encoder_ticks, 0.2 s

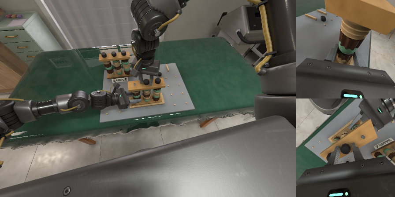R joints 127 7 -129 113 -46 22 -140, 464 -92 193, 0 0 -100, 46 89 0, 38. L joints 66 32 -101 108 -7 -6 -117, 471 -39 68, 16 -90 -41, -99 -17 0, 45. Torso joints 681. Camera 117 -16 598, 52 -13 -84, -24 -97 0
3488,2125,585,3335,1520,2294,451,38,2799,2409,896,3276,1965,1983,720,45,681

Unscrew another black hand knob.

3475,2135,608,3331,1491,2293,757,38,2800,2407,894,3273,1961,1981,722,35,680
